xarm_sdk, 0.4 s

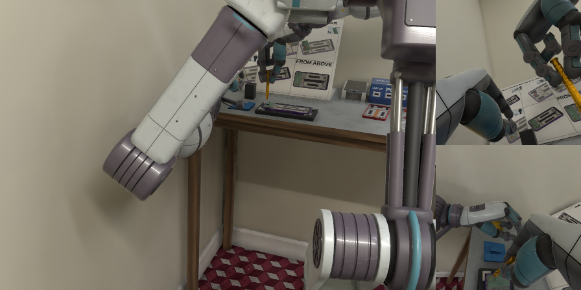R 588 258 937, 3 6 -100, 60 80 7, 0, tips 22 46 153, 25 69 155, 9 56 79. L 672 355 902, 88 -31 -36, -41 -10 -91, 0, tips 22 -45 154, 25 -71 155, 9 -55 93. Base. Camera -817 214 1254, 92 13 -37, 15 -99 3
right.set_servo_cartesian([587.5, 258.3, 936.9, 176.2, -1.0, 143.1])
right.set_gripper_position(0)
right.move_thumb(21.8, 45.8, 152.9)
right.move_index(24.7, 69.1, 155.0)
right.move_middle(8.8, 56.0, 78.7)
left.set_servo_cartesian([672.2, 355.3, 902.4, -111.6, -12.6, -104.7])
left.set_gripper_position(0)
left.move_thumb(22.0, -45.3, 153.7)
left.move_index(24.6, -70.9, 155.0)
left.move_middle(8.6, -54.5, 92.6)
base.move(0.0, 0.0, 0.0)

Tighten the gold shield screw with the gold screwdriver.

right.set_servo_cartesian([588.2, 257.6, 941.9, 176.2, -1.0, 143.6])
right.move_thumb(25.3, 63.8, 146.8)
right.move_index(27.5, 51.9, 148.7)
right.move_middle(8.8, 56.0, 78.6)
left.set_servo_cartesian([672.2, 355.2, 902.4, -111.6, -12.6, -104.7])
left.set_gripper_position(4)
left.move_thumb(21.8, -45.4, 153.7)
left.move_index(24.4, -70.8, 155.6)
left.move_middle(8.6, -55.1, 92.7)
base.move(0.0, 0.1, 0.0)
